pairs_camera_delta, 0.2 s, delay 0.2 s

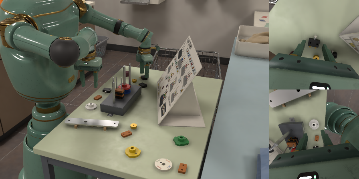R -197 -24 1278, 0 90 44, -98 -8 16, 46. L 53 -88 1607, -1 90 44, 35 41 -84, 57. Base. Camera 662, 0 -90 -44

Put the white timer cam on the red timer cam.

R: position x=-1 y=+54 z=+25 rotation rx=+0.0 ry=+0.0 rz=+0.0 | L: position x=+0 y=+0 z=+0 | base forward=+0 left=+0 turn_left=+0.0
